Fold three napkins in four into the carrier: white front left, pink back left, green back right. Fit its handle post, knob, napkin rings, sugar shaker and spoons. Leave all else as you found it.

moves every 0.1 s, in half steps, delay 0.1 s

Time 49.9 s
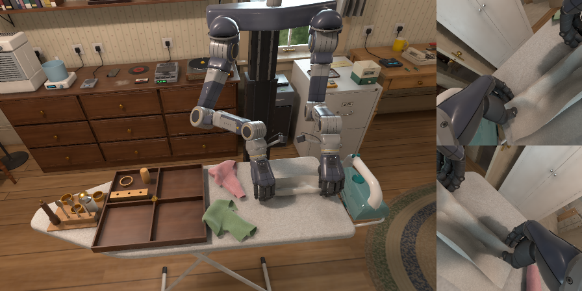C540 R538691409501600497522497402013t515534624i521562625m504562625r487563622l472564609e480660492 L590691412500600498506502600018t515470625i521438626m504438626r487438622l472436609e608669509

Rt500504500i500496500m500495500r500494500l501494500 Lt500494500i500506500m500506500r500505500l500506500
Rt500505500i500496500m500495500r500494500l500494500 Li500506500m500506500r500505500l500506500
Rt500505500i500496500m500495500r500494500l500494500 Lt500494500i500506500m500505500r500505500l501506500
Rt500501499i500495500m500495500r500494500l500494500 Lt500493499i500507499m500506499r500505500l501506500
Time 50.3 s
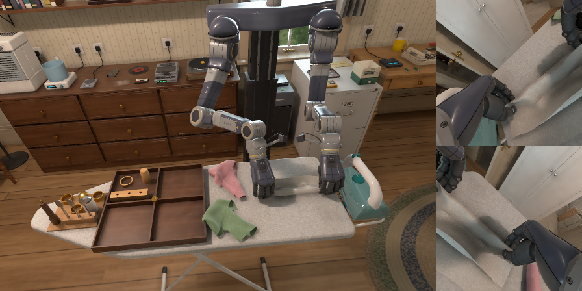C540 R538691410501600498522497402005t515537625i521557625m504556625r487555622l472556610e480660492 L590691412500600498506502600007t515466625i521444626m504445626r487444622l472443609e608669509

Ri500495500m500495500r500494500l500494500 Lt500492499i500507499m500506499r500505500l500506500
Ri500494500m500494500r500494500 Lt500492499i500507498m500506499r500506500l500506500
Ri500493500m500494500 Lt501493498i499504499m500502499r500506500
Rt500502500i500493499 Lt501485495i499508497m501505497
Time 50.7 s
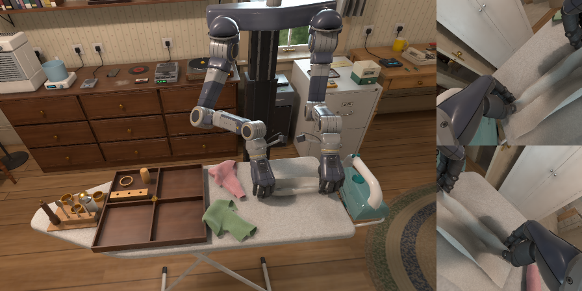C540 R538691409501600497522497402002t515535625i521554626m504550626r487548622l472550610e480660492 L590691411500600497506503600001t515464626i522448626m504449627r487450622l472450610e608669509

Rt500506499i500495498m500498499 Lt502479493i498511496m501507497
Rt501513496i499492497m501497497 Lt502478492i498513495m501508497
Rt502520494i499490496m501495497
Rt502520493i499489496m501494497
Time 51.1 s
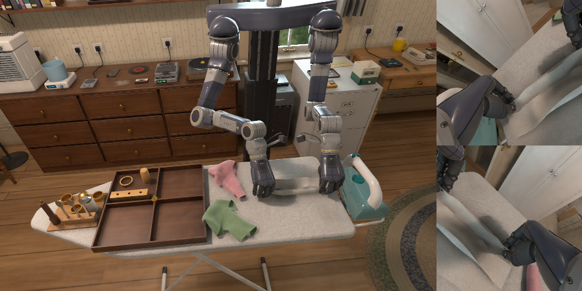C540 R538691409501600497522497402000t515537624i521551626m504549625r487547622l472549610e480660492 L590691411500600497506503600000t514463625i521449626m504449626r487453622l472451609e608669509

hold
hold
hold
R501494506502500502500 L501492504502500500500
R502482508 L499480506
